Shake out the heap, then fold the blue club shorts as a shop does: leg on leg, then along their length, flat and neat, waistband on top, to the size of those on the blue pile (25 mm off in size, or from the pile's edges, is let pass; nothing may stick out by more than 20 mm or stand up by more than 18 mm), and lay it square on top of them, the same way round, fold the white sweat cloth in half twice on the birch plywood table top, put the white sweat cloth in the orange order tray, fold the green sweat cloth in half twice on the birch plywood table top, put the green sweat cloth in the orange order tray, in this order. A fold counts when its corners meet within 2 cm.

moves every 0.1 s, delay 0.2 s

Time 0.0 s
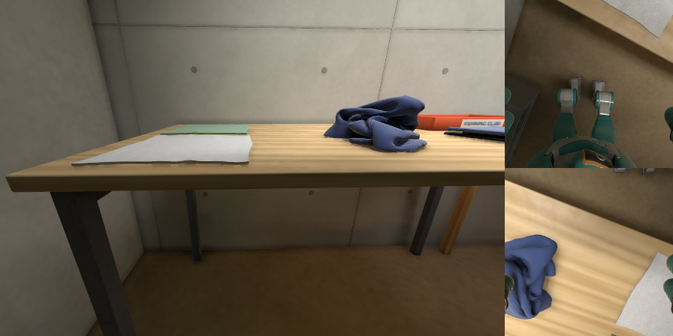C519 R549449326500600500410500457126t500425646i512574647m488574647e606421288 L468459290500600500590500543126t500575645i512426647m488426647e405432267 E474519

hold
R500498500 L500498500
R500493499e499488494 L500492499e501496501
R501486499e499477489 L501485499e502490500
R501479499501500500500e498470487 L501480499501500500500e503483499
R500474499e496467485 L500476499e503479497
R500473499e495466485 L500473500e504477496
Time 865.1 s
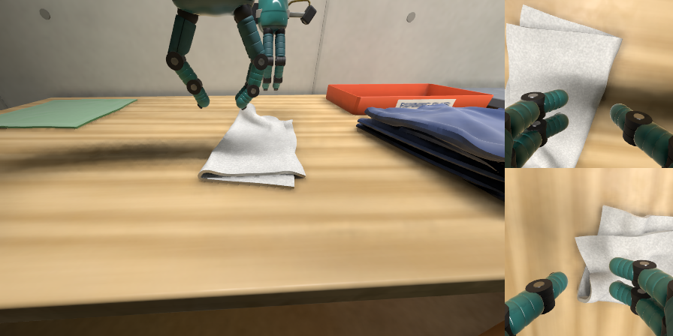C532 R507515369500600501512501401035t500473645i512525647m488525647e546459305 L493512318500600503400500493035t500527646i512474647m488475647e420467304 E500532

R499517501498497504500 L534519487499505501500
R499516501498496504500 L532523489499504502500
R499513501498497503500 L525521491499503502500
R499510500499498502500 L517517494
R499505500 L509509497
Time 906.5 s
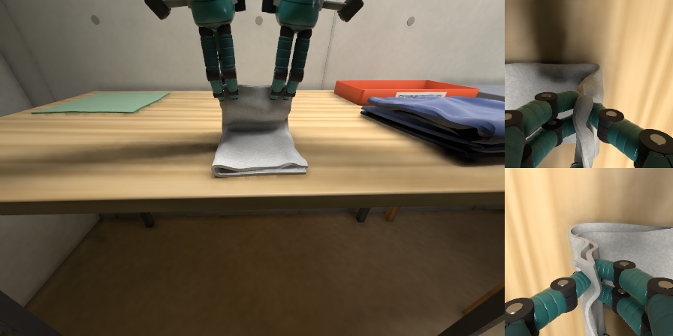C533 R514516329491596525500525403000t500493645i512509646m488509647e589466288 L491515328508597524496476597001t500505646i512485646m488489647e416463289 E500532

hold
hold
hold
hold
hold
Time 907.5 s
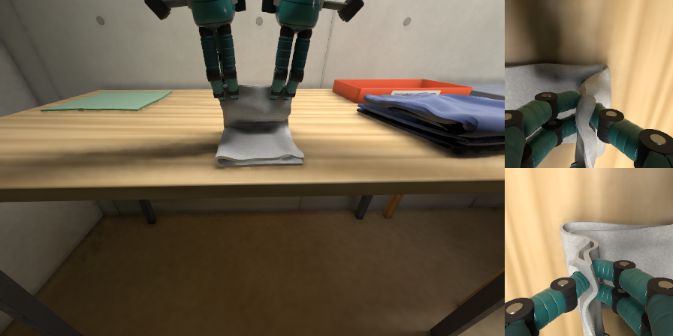C532 R512515337491596526499526404000t500493645i512509646m488509647e587464297 L489515336508596525496475597001t500505646i512485646m488489647e413462299 E500532

R504509489509501500500 L503510489509499500500
R503509489509501500500 L503510489509499500500
R503510489508500500500 L502510489508499500500
R502511490506500500500 L501511490506499501500
R502511491505501500500 L501511491505500501500
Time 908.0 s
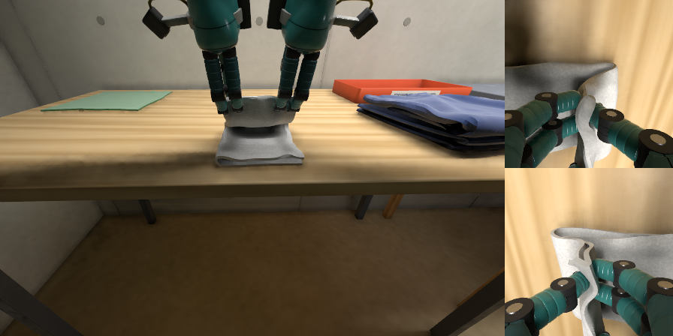C532 R513520332492591541498541409000t500493645i512509646m488509647e592468294 L491520331508591541494460591001t500505646i512486646m488489646e412465299 E500532

R502511491505501500500 L501511491505500500500
R501509493504500500500 L500509493504499500500i500523490
R500507495503500501500 L499506495503499500500
R500504497 L499504497
hold
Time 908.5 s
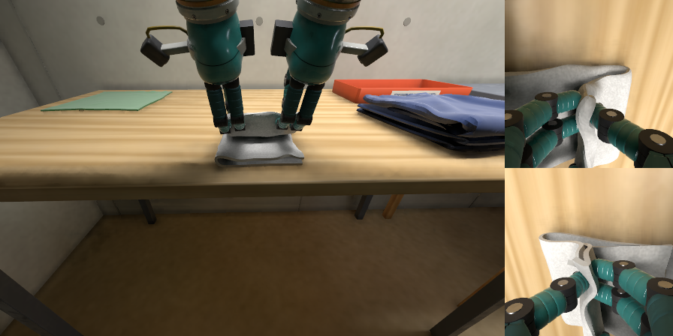C532 R514525327491587549498549413000t500493645i512509645m488509647e593472293 L491525327507587549494451587001t500505646i512486645m488489646e413469299 E500532

L500500500
hold
L500500500501500500500
R500501500503500499500 L499501499504500500500
R499503499507501499500 L499502497507500501500
R499504497511501500500 L499502496511499501500
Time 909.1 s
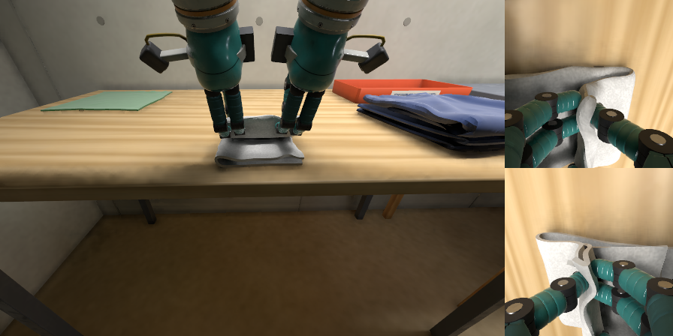C532 R514526327491585552498552414000t500493645i512509645m488509647e593472293 L491526327507585552493449586001t500505646i512486645m488489646e413470299 E500532

R499503496514501500500e495508501 L499503495513499501500
R499503495511501500500 L499503495511499500500
R498502495507501500500 L499503494507500500500
R499503494505501500500 L499502494505500500500
R500503494504501500500 L499502495504499500500
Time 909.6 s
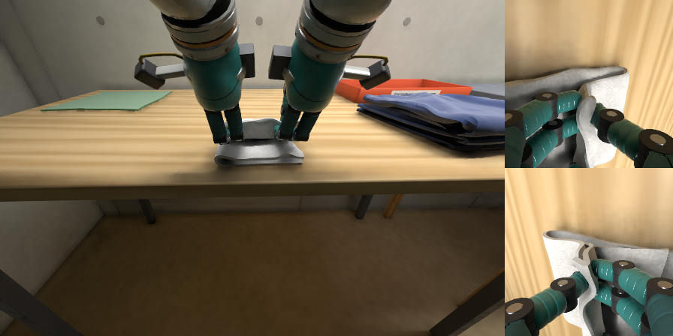C532 R513527326492575566496566425000t500493645i512508645m488508647e591476294 L491526325505575566493435575001t500505646i512486645m488489646e414473299 E500532

R500502495503500500500 L500502495503499500500
R500502496502500500500 L500502496503500501500
hold
R500500499501500500500
hold
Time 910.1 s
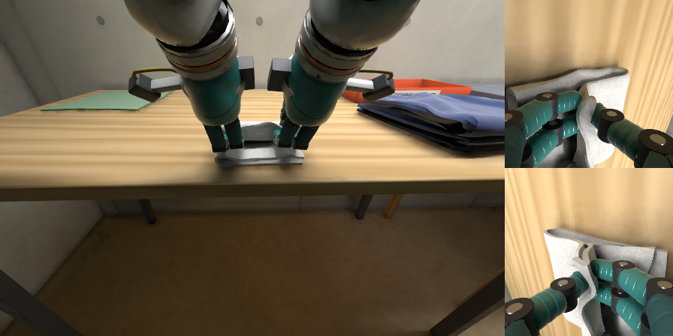C532 R513528323493571570496570429000t500493645i512508645m488508647e590479294 L490528322505571571493430571000t500505646i512486645m488489646e416475299 E500532

hold
R501500500 L499500498500499499500
R501500498500499500500 L499500496500498499500
R500500497500498500500 L499501495500498500500
R500500497 L500501496500498500500
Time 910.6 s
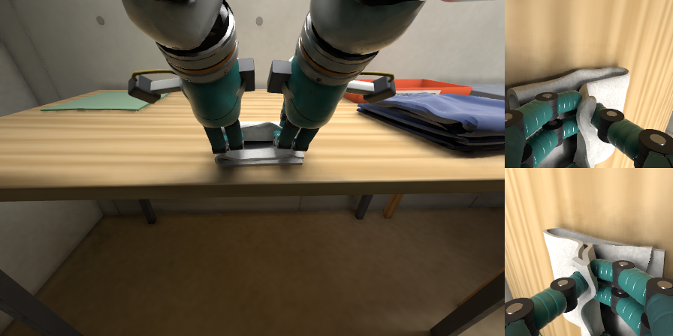C532 R513528323492570571496571429000t500493645i512508645m488508647e590479294 L490528322505571570492430571001t500505646i512486645m488489646e416475299 E500532

hold
L499500499
hold
hold
R501500500t500512493i500500501m500497499
Rt500483501m500500499
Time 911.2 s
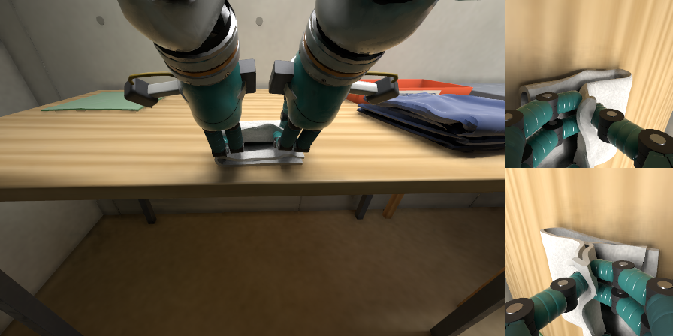C532 R513528322491570571497571429000t500493645i512509646m488509647e591479294 L490528320503571571490430571000t500505646i512486645m488489646e417476299 E500532

Rm500499500
Rt500481501
Rt500480500
Rt500484500
hold
hold
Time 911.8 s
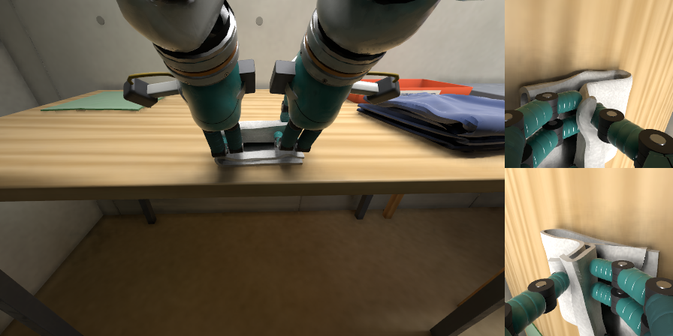C532 R513528322491570571497571429025t500466646i512509646m488508647e591479293 L490528320503571571490430571000t500505646i512486645m488489646e417476299 E500532

hold
hold
hold
hold
hold
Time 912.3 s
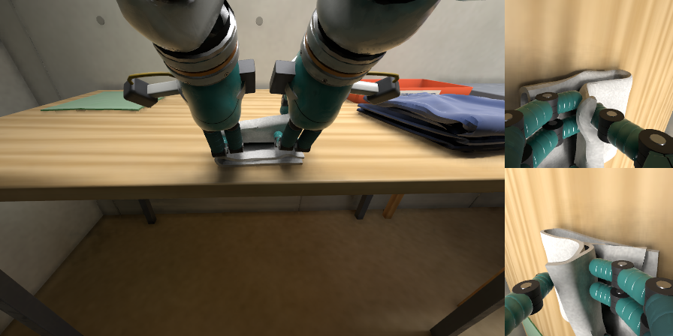C532 R513528322491570571497571429030t500461646i512509646m488508647e591479293 L490528320503571571490430571000t500505646i512486645m488489646e417476299 E500532

hold
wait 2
Lt500493494i500501502m500501501
Lt500513499
Lt500514499i500501501
Lt500517501
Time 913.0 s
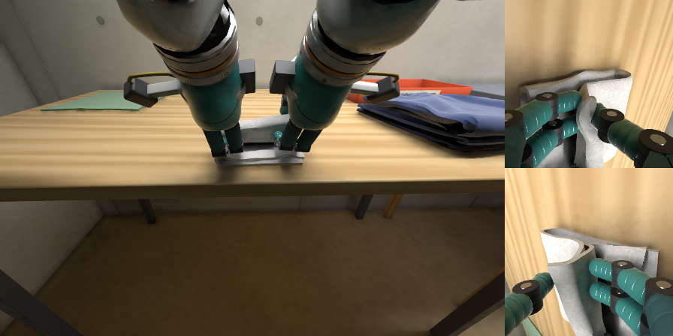C532 R513528322491570571497571429030t500461646i512509646m488508647e591479293 L490528320503571571490430571003t500507646i512485647m488489647e417476299 E500532

Lt500520501
Lt500520500
hold
hold
hold
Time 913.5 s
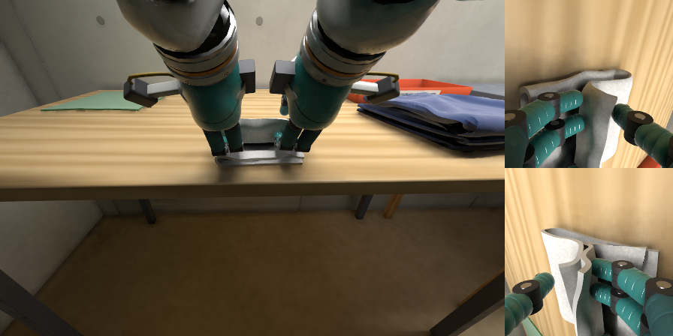C532 R513528322491570571497571429030t500461646i512509646m488508647e591479293 L490528320503571571490430571029t500534646i512487647m488490647e417476299 E500532

hold
hold
R500500501497499500500 L500499501496500500500
R500499502492499500500 L500499502491501500500
R500499503486498500500 L500499503486501499500
R500499503483498499500 L500499503483501499500
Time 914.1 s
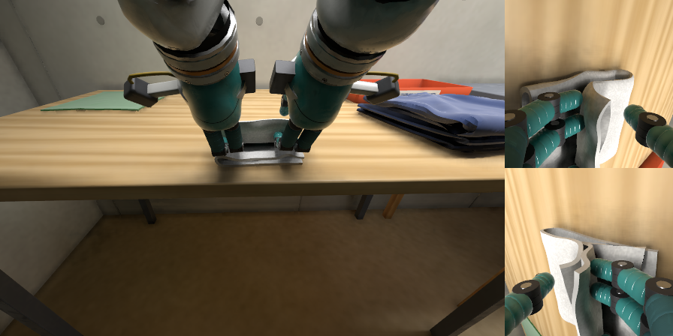C532 R513528322491574567498567426030t500461646i512509646m488508647e592478293 L490528321503575566491435575034t500539645i512487647m488490647e416475299 E500532

R500499503481498499500e502484501 L500499503481502499500
R500499503481498499500 L500499503481502499500
R500499503481498499500 L500498503481502499500
R500500503481499499500 L500499503480502499500
R499499503481499498500 L500499503481502499500
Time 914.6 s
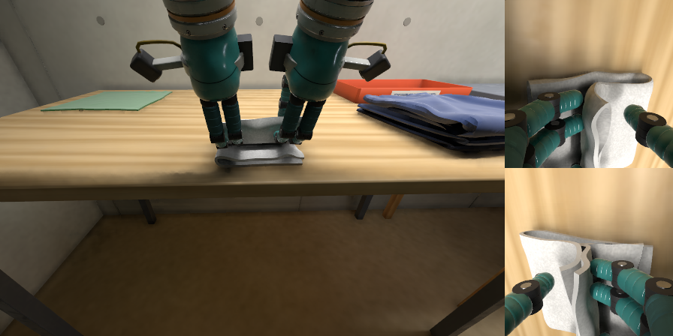C532 R513528323490591541501541409030t500461646i512508646m488508647e593471294 L490528321506591540492460592034t500539645i512487647m488490647e412471299 E500532

R499499502480498498500 L500499503481501500500
R499500502480498499500 L500500503481501500500
R500500502482499499500 L500501502481502499500
R500500502486499499500 L500501502485501499500
R500500501490499499500 L500500501489501500500
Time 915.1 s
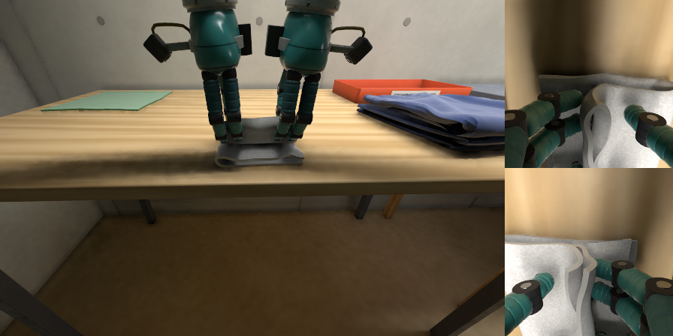C532 R513528323492600505504506400030t500461646i512508646m488508647e587470296 L490528322507600505495496600034t500539645i512487647m488490647e415471299 E500532

R500501500494500499500
L500500500
R500500500 L500500500500500500500
hold
hold
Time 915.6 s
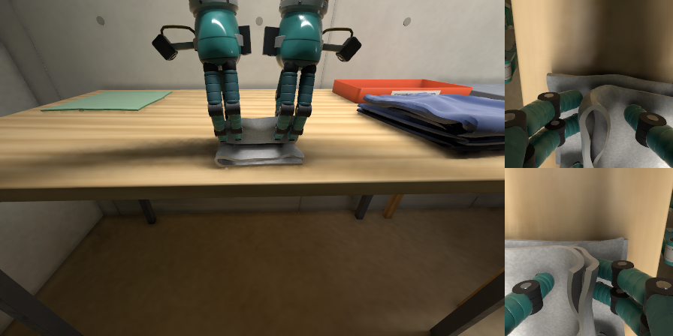C532 R512528323493599492505492400030t500461646i512508646m488508647e585471297 L490528322507599491496509599034t500539645i512487647m488490647e416471300 E500532

hold
Rt500505500
Rt500519500
Rt500519501
Rt500518500
Rt500512499
hold
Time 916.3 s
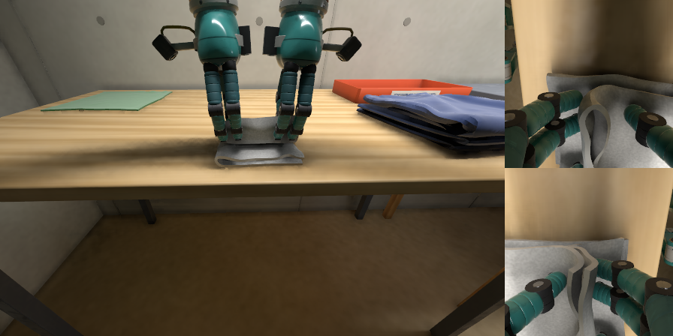C532 R512528323493599492505493400013t500478646i512508646m488508647e585471297 L490528322507599491496509599034t500539645i512487647m488490647e416471300 E500532

hold
hold
hold
Lt500481500i500502500
Lt500482502
Lt500482501
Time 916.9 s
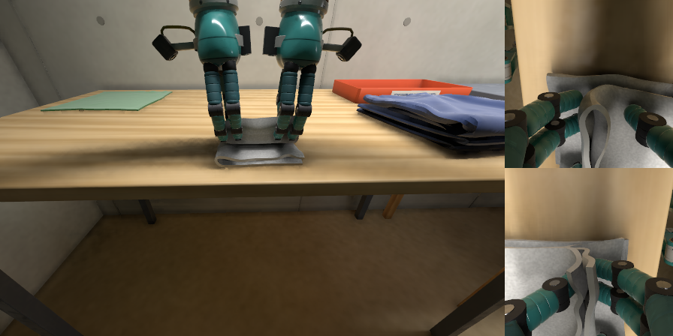C532 R512528323493599492505493400005t500486646i512509646m488508647e585471297 L490528322507599491496509599030t500535646i512487647m488490647e416471300 E500532

Lt500486500
Lt500490499
hold
Lt500498499
hold
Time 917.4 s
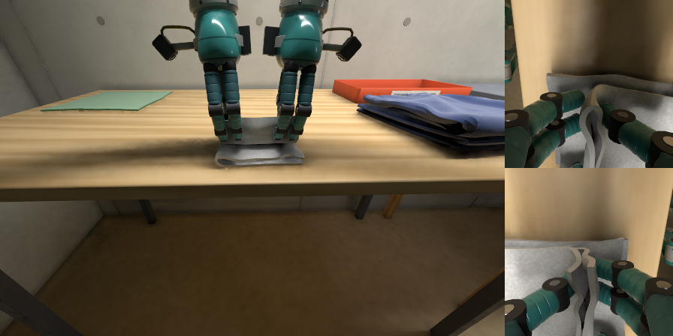C532 R512528323493599492505493400005t500486646i512509646m488508647e585471297 L490528322507599491496509599007t500513646i512488647m488490647e416471300 E500532

hold
Rt500506499i500496500m500494499 Lt500494500i500506500m500506500
hold
Rt500506500i500495500 Lt500494499i500506499m500507499
Rt500501499i500494499m500493499 Lt500497499i500507499m500508499
Ri500493499 Li500508499m500505498
Rt500509496i500494497m500493497 Lm500504498
Rt500523490i500487493m500486492 Lt500489496i500507497m500509496
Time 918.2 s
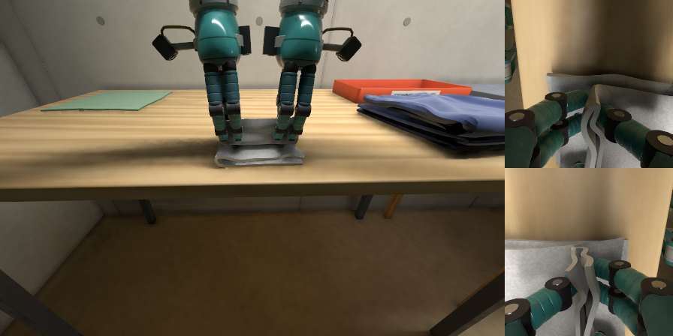C532 R512528323493599492505493400003t500485647i512505647m488505648e585471297 L490528322507599491496509599003t500513647i512493648m488493649e416471300 E500532

Rt500533482i500479488m500479487 Lt500477489i500515492m500518492
Rt500534479i500476486m500475485 Lt500468481i500523486m500526486
Lt500466478i500525485m500528484
Rt500532480 Lm500528484
hold
R500499501 L499499501
R501496503501500500500 L499495503501500500500
R501491506502500500500 L500490506502500500500
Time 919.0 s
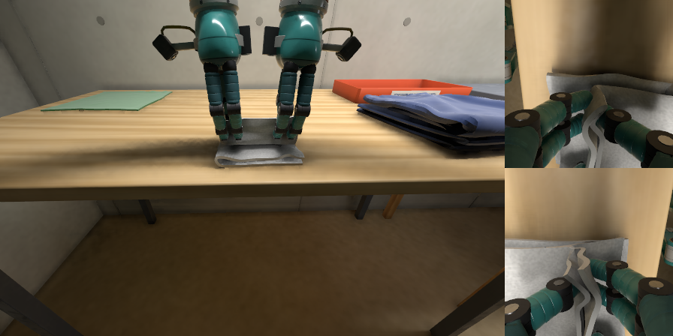C532 R512528323493599492505493400000t500489646i512504646m488504647e585470297 L490528322508599491496509599000t500511646i512495647m488494648e416471300 E500532

R501485510503500500500 L500486509504500501500
R501482511504501500500 L501482510505500501500
R501479511504501500500 L501479511505500500500e501484501
R501478509504501500500 L500478510504500500500
R500476508503500500500m500476486 L500476509503499500500
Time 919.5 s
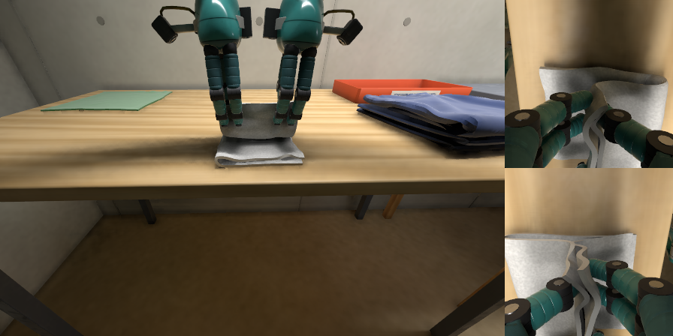C532 R513521328493600497504497400000t500489646i512504646m488504647e584466298 L491521326507600497496504600000t500511646i512495647m488494648e417466301 E500532

R500476507502500500500 L500476508502499500500
R500475508502500500500 L499475507502500500500
R501475506 L500474506
R500475504502500500500 L500475505501500501500
R501475502 L500476502502500501500
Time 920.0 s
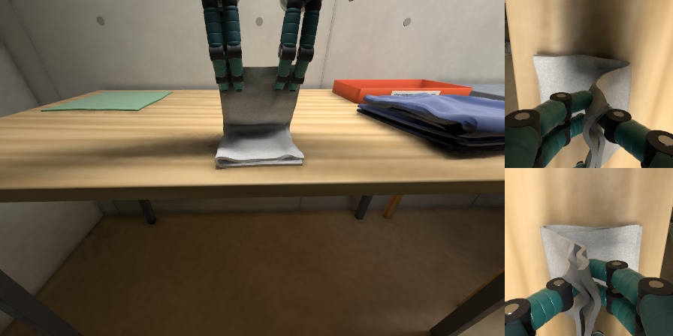C532 R513508332493600502504502400000t500489646i512504646m488504647e583459298 L491507331507600502496499600000t500511647i512496647m488495648e419459301 E500532

R500475500 L500475499
R500475497501500499500 L500474496
R500475493 L499475494
R500475491501501500500 L499476491501500500500e499484498
R500476490 L500476490
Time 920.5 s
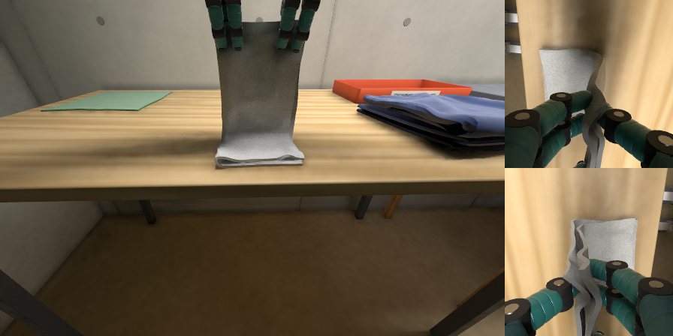C532 R513495332493600504504505400000t500489646i512504646m488504647e582452298 L491494331507600503496497600000t500511647i512496647m488495648e420452301 E500532

R500477489e501484497 L500477489501500500500
R500479487 L499479487
R500480485 L499481484
R500482483e504483495 L500482482e497483495
R499483482e504479493 L499482482e494478493
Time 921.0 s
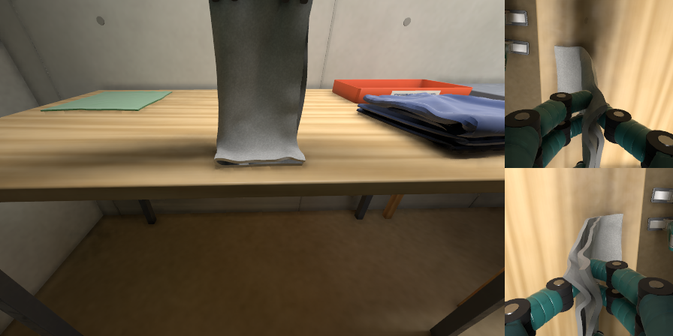C532 R512482326493600505503505400000t500489646i512504646m488504647e583445296 L490482325507600505496495600000t500511647i512496647m488495648e418445299 E500532

R499484483 L499484483e496482494
R500486486 L499487487
R500490490 L499489491
R500494494 L500493494
L500497497
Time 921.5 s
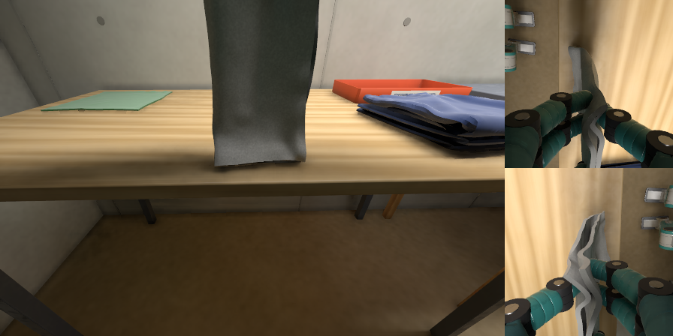C532 R512473317493600505503505400000t500489646i512504646m488504647e585437294 L490472316507600505496495600000t500511647i512496647m488495648e417437297 E500532

R501499499
hold
hold
hold
hold
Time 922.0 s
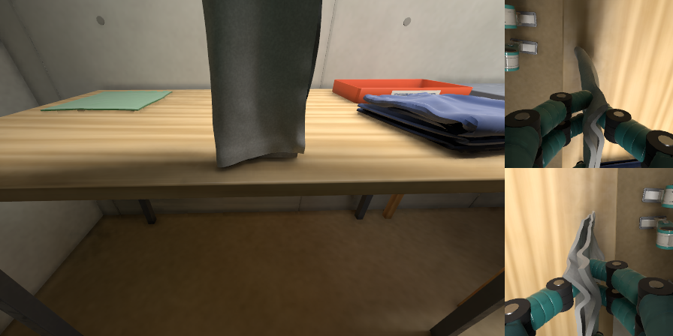C532 R512472316493600505503505400000t500489646i512504646m488504647e585437294 L490472315507600505496495600000t500511647i512496647m488495648e417436296 E500532

hold
hold
hold
hold
hold
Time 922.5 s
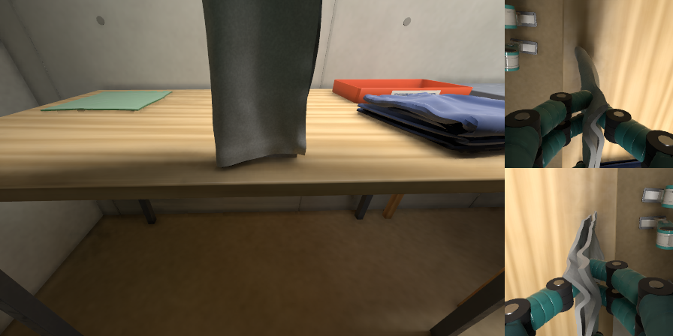C532 R512472316493600505503505400000t500489646i512504646m488504647e585437294 L490472315507600505496495600000t500511647i512496647m488495648e417436297 E500532

hold
hold
hold
hold
hold
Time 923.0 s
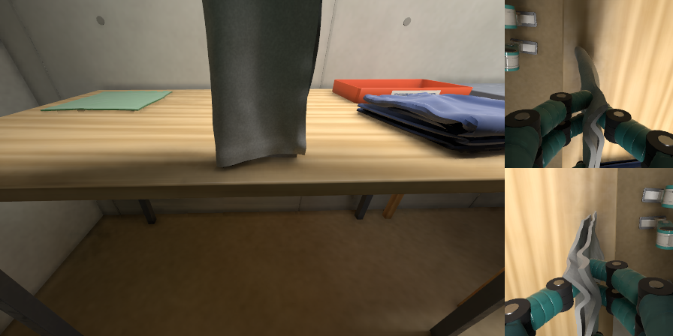C532 R512472316493600505503505400000t500489646i512504646m488504647e585437294 L490472315507600505496495600000t500511647i512496647m488495648e417436297 E500532

hold
R500503501501500500500 L499503501
R500507502 L499508501
R500511503 L500512502
R500514505 L500514503
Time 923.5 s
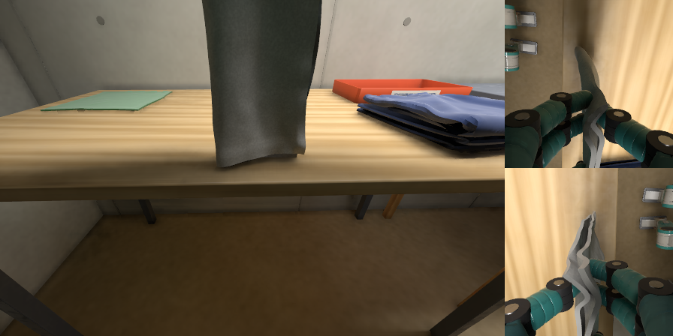C532 R512473316493600506503506400000t500489646i512504646m488504647e585437294 L490473315507600505496495600000t500511647i512496647m488495648e417437297 E500532

R500515507499499500500 L500516506499500500500
R500515510498499500500 L500515509498500500500
R500515512497500500500 L499515511497500500500
R500514512497500500500 L499515513497500500500
R500514512498500500500 L499515513497500500500
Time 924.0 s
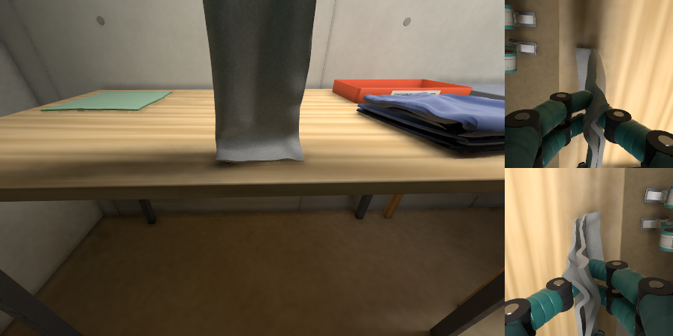C532 R512481320493600503504504400000t500489646i512504646m488504647e584442295 L490480318507600503496498600000t500511647i512496647m488495648e417442298 E500532

R500513513499500500500 L499514513
R500512513499500500500 L499513513499500500500
R500512513 L499513513
R500513514499500499500 L499512514499500500500
R500512515 L499512514
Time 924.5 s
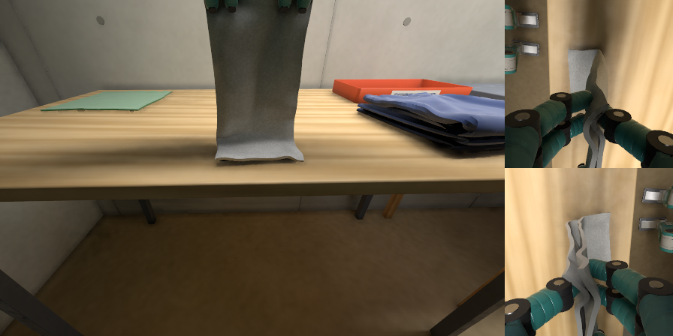C532 R512489327493600499504500400000t500489646i512504646m488504647e582446297 L490489326507600498496502600000t500511646i512496647m488495648e418447300 E500532

R499512515 L499513514
R499511514499500500500 L499513515499500500500
R500512514 L499512515e506502502
R500512515 L500512514
R500512514 L500511514
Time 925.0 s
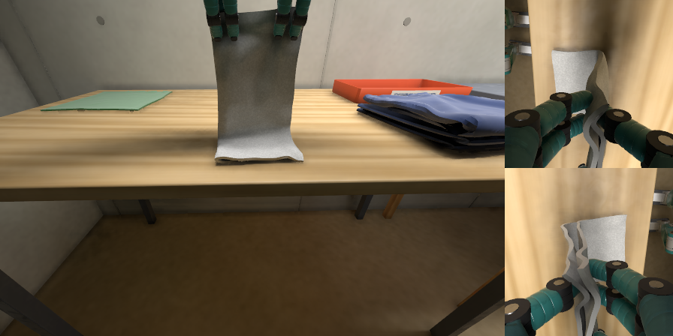C532 R511495334494600497505497400000t500489646i512504646m488504647e578450299 L490495333507600496496504600000t500511646i512496647m488495648e421451301 E500532

R500512513 L499513514501500500500
R500511514502501501500 L499512514
R499511515 L499512515502500500500
R499512514501500500500 L499512515
R499512513 L498511514
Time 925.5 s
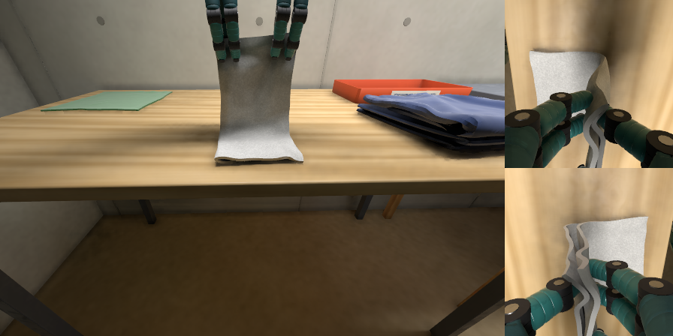C532 R511501342493600498504499400000t500489646i512504646m488504647e575453300 L490502341507600497496503600000t500511646i512496647m488495648e424454302 E500532

R500510512502500500500 L499510512501500500500
R500508511 L499509511
R501506509 L499507508501500500500
R500504506501500500500 L500505506
R500502503
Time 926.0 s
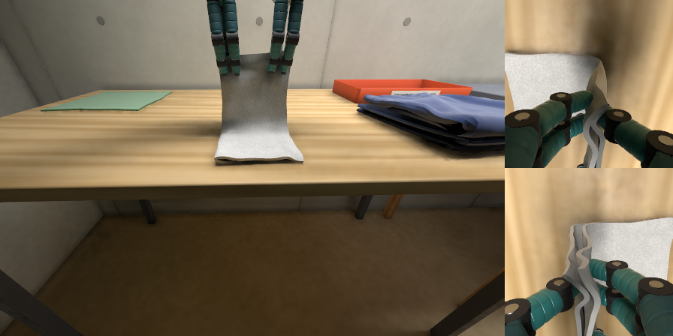C532 R511507349493600500504500400000t500489646i512504646m488504647e572456301 L489507348507600498496502600000t500511646i512496647m488495648e427457303 E500532

hold
L499500500
L499500500
hold
R501501501 L500500501
R501501502499500500500 L500500502
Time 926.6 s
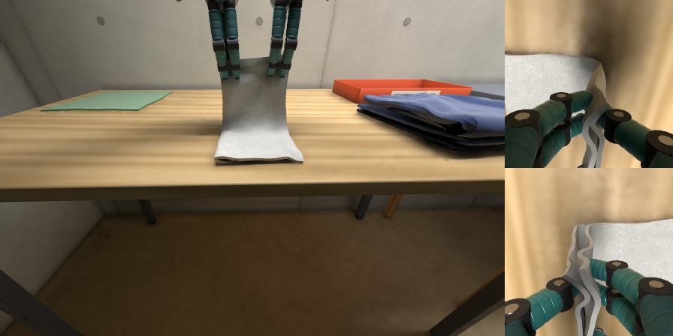C532 R511508350493600501504501400000t500489646i512504646m488504647e571456301 L489508349507600499496501600000t500511646i512496647m488495648e427457303 E500532

R500501504 L500500504
R500501505498500499500 L499501505499500500500
R500502505 L499501505498500500500
R500502505498500500500 L500501505
R500502506 L500500506499500500500
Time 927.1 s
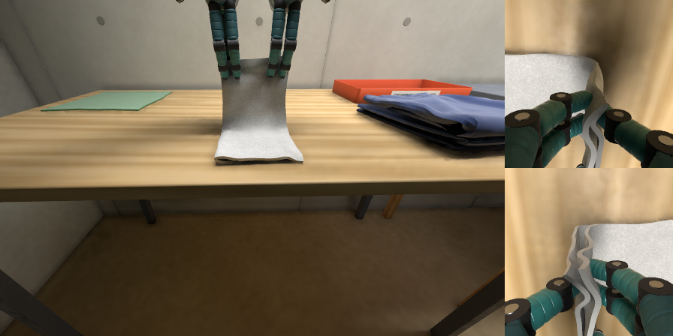C532 R511509352494600498505498400000t500489646i512504646m488504647e568457302 L489509351507600497496503600000t500511646i512496647m488495648e429457303 E500532

R500501506499501500500 L499500505499500500500
R500501504499501499500 L500501504499500500500
R500501503499500500500 L500501503
hold
R500500501500500500500 L499500501500500500500
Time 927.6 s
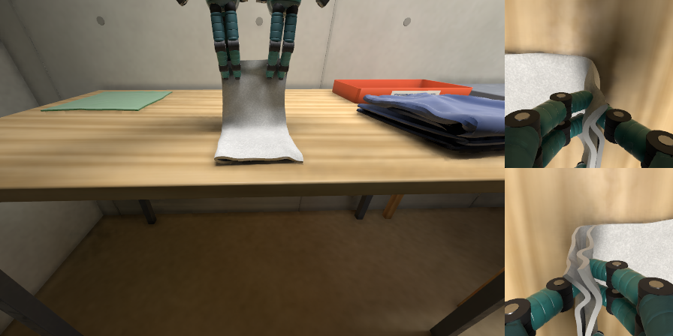C532 R511509354494600495504495400000t500489646i512504646m488504647e565457302 L489509353507600495496505600000t500511646i512495647m488494648e432458303 E500532

R500500500
L500500500
B501500500
B508500500
B518501500
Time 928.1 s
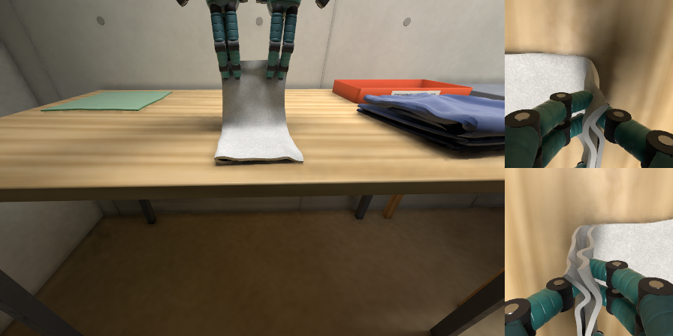C532 R511509355494600495504495400000t500489646i512504646m488504647e565457302 L489509354507600495496505600000t500511646i512495647m488494648e432458303 E500532

B521501500
B514501500
hold
L500496495
hold
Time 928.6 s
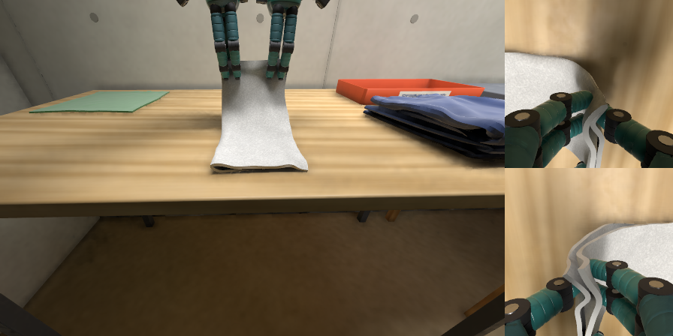C532 R513507355494600495506495400000t500489646i512504646m488504647e568454304 L492506354507600495495505600000t500511646i512495647m488494648e436455303 E500532

hold
hold
hold
hold
hold
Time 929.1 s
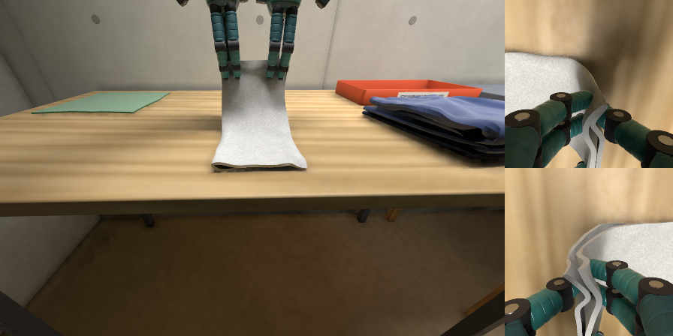C532 R511506356494600495506495400000t500489646i512504646m488504647e566454305 L489505355507600495495505600000t500511646i512495647m488494648e433454304 E500532

hold
hold
R500500501 L500500501
R500500503 L500500503
R500500504 L500500504
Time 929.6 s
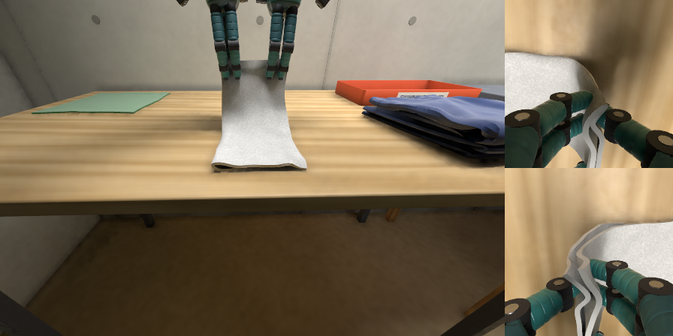C532 R511506357494600495505495400000t500489646i512504646m488504647e565454305 L489505355507600495495505600000t500511646i512495647m488494648e433454304 E500532

R500500503 L500500503
R500500502 L500500502
hold
hold
R500500502 L500500502
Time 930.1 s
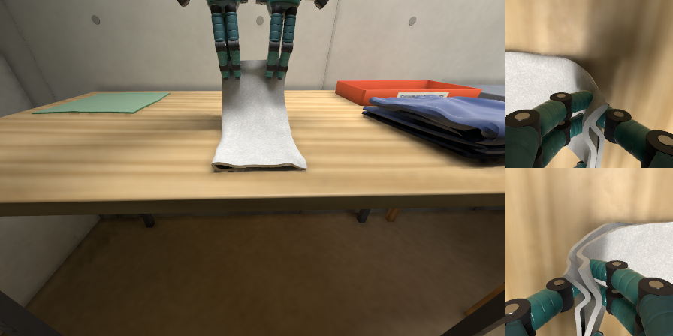C532 R511506358494600495506495400000t500489646i512504646m488504647e564453305 L489505357507600495495505600000t500511646i512495647m488494648e435454304 E500532

R500500504 L499499504
R500500504 L499499504
R500500504 L500500504
R500500504 L500500504
R500500504 L499500504
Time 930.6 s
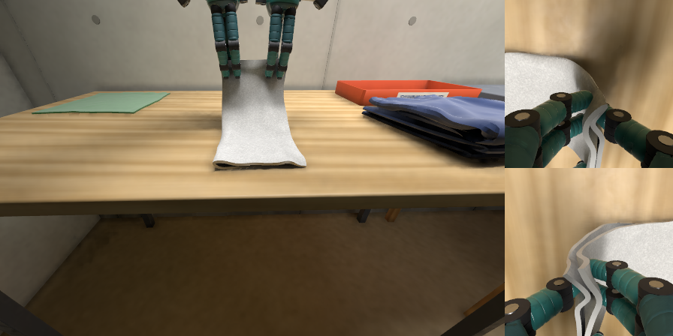C532 R511506360494600495506495400000t500489646i512504646m488504647e562453305 L489505358507600495495505600000t500511646i512495647m488494648e436454304 E500532

hold
L500500501
hold
hold
R500500497502500500500 L500500496502500500500
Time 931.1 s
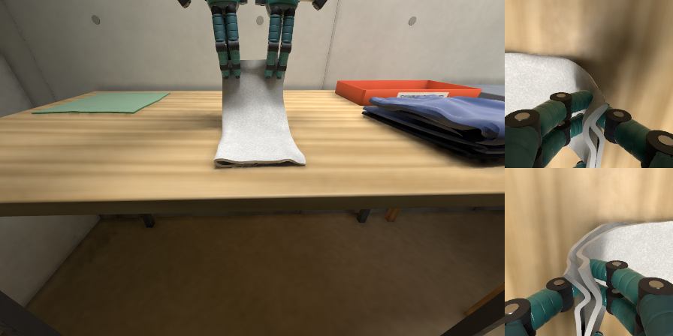C532 R511506361494600495506495400000t500489646i512504646m488504647e561453305 L489505359507600495495505600000t500511646i512495647m488494648e438454304 E500532

R501500492504500500500 L500501492503500500500
R502500487506501501500 L500502487505500500500
R501501484507501501500 L501503484506499501500
R501502482507500500500 L501504482507499501500
R501503482507500500500 L500504482507500500500
